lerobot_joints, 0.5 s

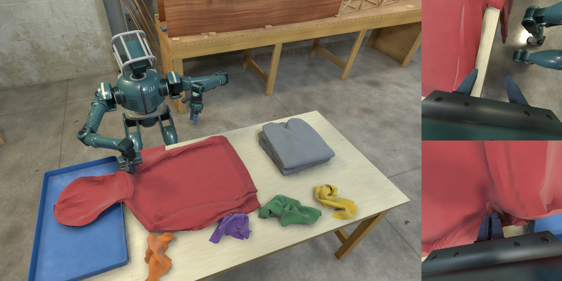R joints 81 23 -69 73 -99 108 47, 537 -136 848, -9 0 -100, 0 -100 0, 4. L joints 97 87 -74 138 -73 85 -37, 317 264 922, 22 -25 -94, -97 -3 -22, 60. Torso joints 248. Base. Camera 1502 -20 1938, -68 23 -70, 32 95 0
{"right_j1.pos": 81.3, "right_j2.pos": 23.3, "right_j3.pos": -69.0, "right_j4.pos": 72.9, "right_j5.pos": -99.3, "right_j6.pos": 107.6, "right_j7.pos": 47.4, "right_grip.pos": 4, "left_j1.pos": 97.2, "left_j2.pos": 87.1, "left_j3.pos": -73.8, "left_j4.pos": 138.2, "left_j5.pos": -73.5, "left_j6.pos": 85.3, "left_j7.pos": -36.6, "left_grip.pos": 55, "t1.pos": 248.4, "forward.pos": 0.0, "left.pos": 0.0, "turn_left.pos": 0.0}

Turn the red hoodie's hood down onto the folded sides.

{"right_j1.pos": 81.3, "right_j2.pos": 23.3, "right_j3.pos": -69.1, "right_j4.pos": 72.9, "right_j5.pos": -99.4, "right_j6.pos": 107.5, "right_j7.pos": 47.4, "right_grip.pos": 0, "left_j1.pos": 96.0, "left_j2.pos": 72.9, "left_j3.pos": -75.0, "left_j4.pos": 139.0, "left_j5.pos": -77.0, "left_j6.pos": 88.8, "left_j7.pos": -22.2, "left_grip.pos": 55, "t1.pos": 248.4, "forward.pos": 0.1, "left.pos": 0.1, "turn_left.pos": 0.0}
